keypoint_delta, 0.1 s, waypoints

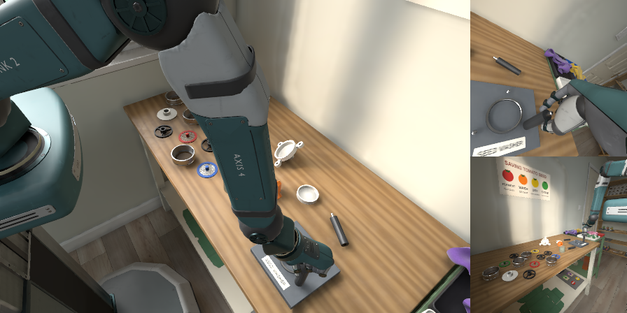R 159 615 243, 0 100 0, 99 0 -15, 3, tips 6 33 124, 25 58 126, 7 44 70. Camera 718, 0 72 69, 100 0 0

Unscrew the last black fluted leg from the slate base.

R500501499505499500496499502t496502500i502497500m500500500
